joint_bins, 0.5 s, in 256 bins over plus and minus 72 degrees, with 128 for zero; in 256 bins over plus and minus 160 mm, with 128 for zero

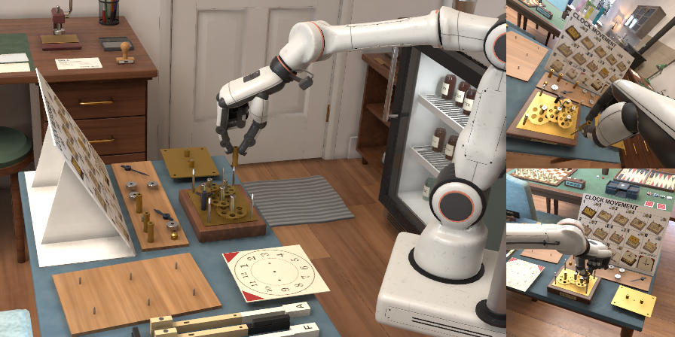R joints 4 -12 118 12 45 -49, 561 48 143, 6 2 -100, 94 34 6, 0, tips 21 53 176, 23 82 177, 10 64 89, -14 60 80, -31 60 72. Torso joints 345. Base. Camera 71 1614 913, 25 -86 -45, -95 -31 7

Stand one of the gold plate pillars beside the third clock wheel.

128 128 129 129 127 128 1 128 128 128 128 128 128 128 128 128 128 128 128 128 128 128 128 128 128 128
